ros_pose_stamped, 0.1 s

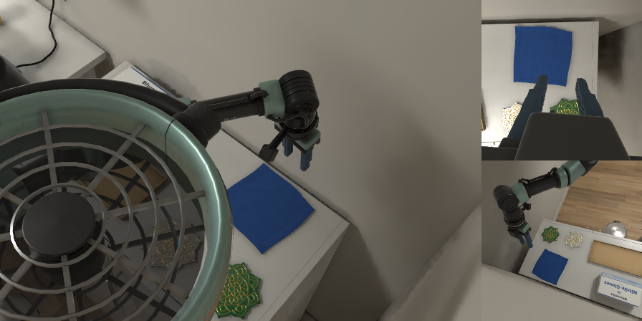R 648 -170 309, 21 -2 -98, -12 -99 0, 35. Camera 49 -432 1233, 47 31 -83, 64 -77 8
pose: {position: {x: 0.6483, y: -0.1697, z: 0.3095}, orientation: {x: 0.992, y: -0.059, z: 0.108, w: 0.005}}
gripper: {position: 0.0351}

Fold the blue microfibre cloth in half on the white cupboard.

pose: {position: {x: 0.6620, y: -0.1915, z: 0.3114}, orientation: {x: 0.990, y: -0.063, z: 0.122, w: 0.007}}
